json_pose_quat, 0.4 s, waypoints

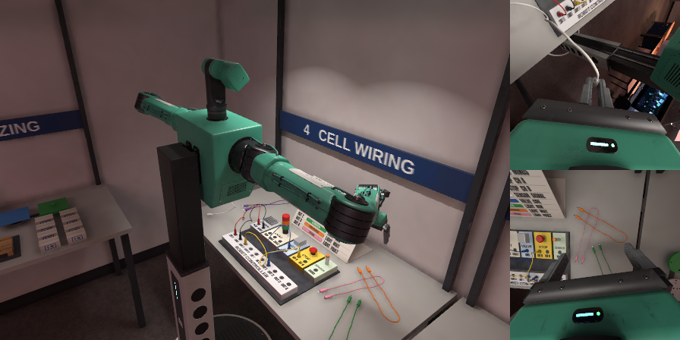R 435 -455 338, 34 8 -94, 22 -98 0, 110. L 193 362 393, -43 -60 -68, -39 -55 74, 12. Base. Camera -509 -1103 1089, 50 76 -42, 83 -55 -1
{"right": {"position": [0.435, -0.455, 0.338], "rotation": [0.020, -0.978, -0.109, -0.177], "gripper": 0.110}, "left": {"position": [0.193, 0.362, 0.393], "rotation": [0.382, 0.871, -0.281, -0.125], "gripper": 0.012}, "base": [0.000, 0.000, 0.000]}

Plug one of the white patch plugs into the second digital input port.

{"left": {"position": [0.187, 0.261, 0.283], "rotation": [0.371, 0.831, -0.405, -0.084], "gripper": 0.000}}
